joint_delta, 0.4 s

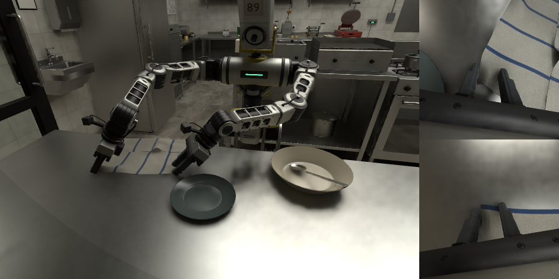R joints 97 35 -115 46 -106 76 -95, 623 -464 16, 18 -54 -82, -94 -35 3, 32. L joints 77 -11 -74 43 -95 50 -22, 578 -204 16, 25 -67 -70, -93 -37 3, 33. Torso joints 359. Camera 1146 39 453, -85 -20 -48, -22 98 -1

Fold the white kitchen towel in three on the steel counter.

R506534496551495497519480 L495505486529485497533480 T499
